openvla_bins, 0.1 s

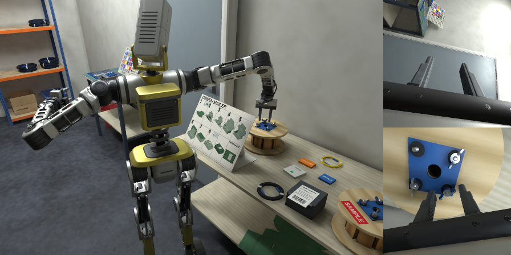R 419 -49 1548, 2 89 46, -94 -14 32, 43. L -673 -180 1465, 7 -45 89, -2 -89 -45, 50. Base. Camera 1620, -2 -89 -46

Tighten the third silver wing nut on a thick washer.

128 128 128 127 95 111 99 128 128 128 128 128 128 116 128 128 128
